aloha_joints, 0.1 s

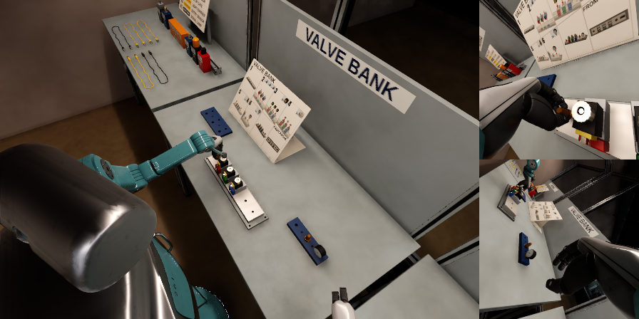R joints 7 28 8 111 71 -63 -60, 480 -260 173, 50 19 -84, 45 78 44, 30, tips 15 24 125, 24 69 125, 6 69 125. L joints 10 30 1 99 3 -82 49, 456 456 59, -1 0 -100, -68 -74 1, 8, tips 14 -36 124, 25 -58 125, 7 -59 124. Torso joints 409. Base. Camera 182 -229 977, 30 53 -79, 87 -49 0
[0.182, 0.530, 0.020, 1.730, 0.055, -1.430, 0.858, 0.08, 0.014, -0.036, 0.124, 0.025, -0.058, 0.125, 0.007, -0.059, 0.124, 0.120, 0.494, 0.144, 1.938, 1.241, -1.098, -1.041, 0.31, 0.015, 0.024, 0.125, 0.024, 0.069, 0.125, 0.006, 0.069, 0.125, 0.409, 0.000, 0.000, 0.000]

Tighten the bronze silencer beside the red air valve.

[0.093, 0.694, 0.041, 1.723, 0.426, -1.170, 0.475, 0.00, 0.018, -0.055, 0.117, 0.022, -0.048, 0.121, 0.006, -0.053, 0.122, 0.121, 0.493, 0.143, 1.937, 1.240, -1.098, -1.040, 0.31, 0.015, 0.024, 0.124, 0.024, 0.069, 0.126, 0.006, 0.069, 0.125, 0.409, 0.000, 0.000, 0.000]
